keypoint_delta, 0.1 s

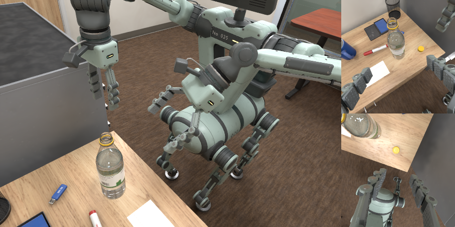R -148 376 495, 0 100 0, -77 0 64, 56. L -1 377 385, -66 73 -19, -34 -5 94, 115. Camera 581, 5 65 76, 100 -7 0

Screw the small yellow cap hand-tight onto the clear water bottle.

R493545479501500501498500498 L489543487490478481461470516
